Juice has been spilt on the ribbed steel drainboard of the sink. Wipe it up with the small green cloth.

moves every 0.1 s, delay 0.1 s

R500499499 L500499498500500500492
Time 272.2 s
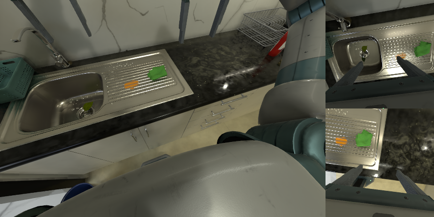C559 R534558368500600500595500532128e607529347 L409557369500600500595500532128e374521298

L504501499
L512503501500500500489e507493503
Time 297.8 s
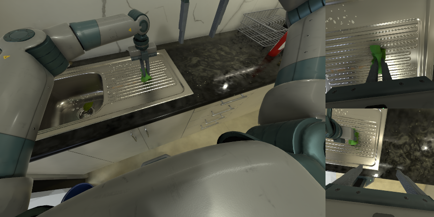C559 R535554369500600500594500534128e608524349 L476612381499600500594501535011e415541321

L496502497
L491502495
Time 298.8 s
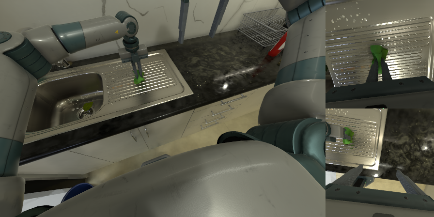C559 R535554369500600500594500534128e608524349 L465612376500600500594500535011e404541318

L474502489
L474503489
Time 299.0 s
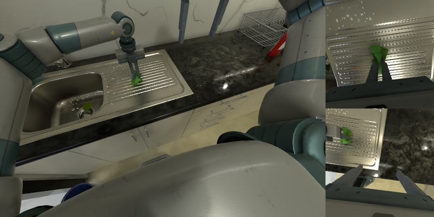C559 R535554369500600500594500534128e608524349 L462612375500600500594500534011e400541316

L474502490
L474502490
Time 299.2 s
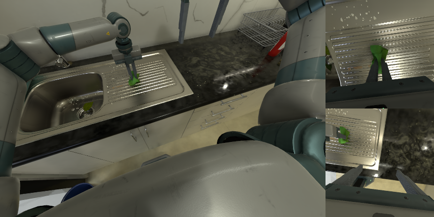C559 R535554369500600500594500534128e608524349 L458612374500600500594500534011e397541315

L474502490
L474502490
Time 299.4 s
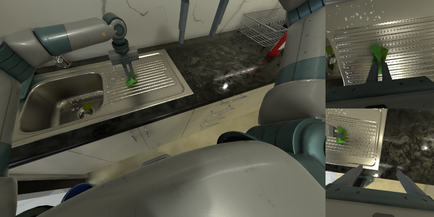C559 R535554369500600500594500534128e608524349 L454612372500600500594500534011e394541313

L474502490
L474502490
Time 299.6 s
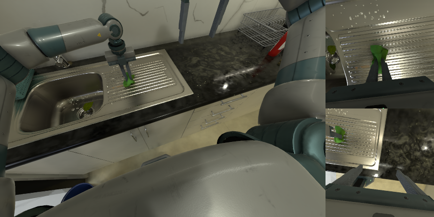C559 R535554369500600500594500534128e608524349 L452612371500600500594500534011e391541312

L474502490
L473502490
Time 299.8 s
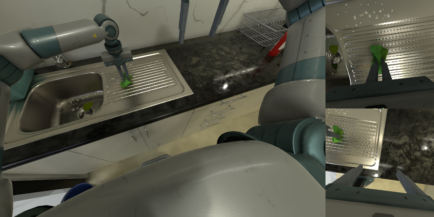C559 R535554369500600500594500534128e608524349 L447612370500600500594500534011e388541310

L474502489
L473502489
